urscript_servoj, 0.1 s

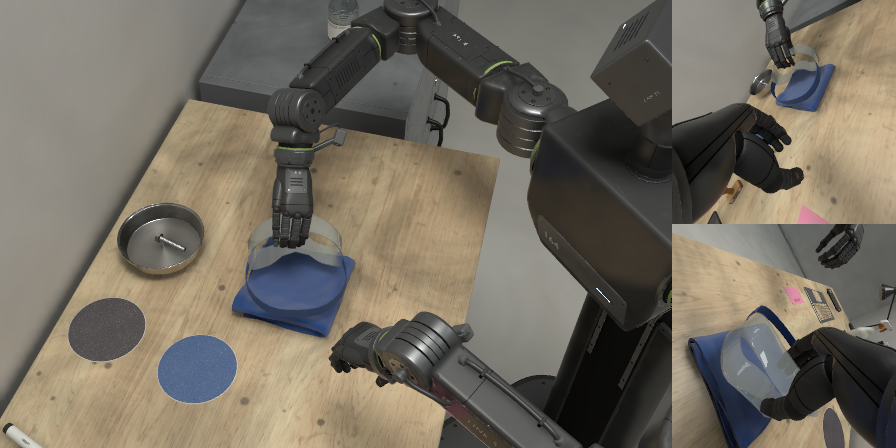R joints 90 91 -92 117 112 -54 -53, 427 -331 102, 17 -3 -98, 38 93 4, 38, tips 13 10 104, 17 61 105, 3 62 105, -11 66 102, -23 75 92. L joints 89 31 -78 102 98 -65 -10, 478 -12 171, 0 0 -100, -18 98 0, 30, tips 13 -18 104, 18 -61 105, 3 -61 105, -10 -61 102, -23 -63 92. Torso joints 727. Camera 817 493 1175, -32 -57 -76, -87 49 0
servoj([1.5683, 1.5892, -1.6051, 2.0364, 1.9600, -0.9452, -0.9323]) # right
rq_move(133) # right
set_thumb([0.013, 0.010, 0.104]) # right
set_index([0.017, 0.061, 0.105]) # right
set_middle([0.003, 0.062, 0.105]) # right
set_ring([-0.011, 0.066, 0.102]) # right
set_little([-0.023, 0.075, 0.092]) # right
servoj([1.5546, 0.5495, -1.3570, 1.7742, 1.7098, -1.1361, -0.1823]) # left
rq_move(161) # left
set_thumb([0.013, -0.018, 0.104]) # left
set_index([0.018, -0.061, 0.105]) # left
set_middle([0.003, -0.061, 0.105]) # left
set_ring([-0.010, -0.061, 0.102]) # left
set_little([-0.023, -0.063, 0.092]) # left
set_torso([0.727])

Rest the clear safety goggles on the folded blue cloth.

servoj([1.5624, 1.5893, -1.6108, 2.0340, 1.9608, -0.9354, -0.9405]) # right
rq_move(179) # right
set_thumb([0.013, 0.026, 0.103]) # right
set_index([0.017, 0.053, 0.103]) # right
set_middle([0.003, 0.058, 0.104]) # right
set_ring([-0.011, 0.064, 0.101]) # right
set_thumb([0.013, -0.019, 0.104]) # left
set_index([0.018, -0.060, 0.105]) # left
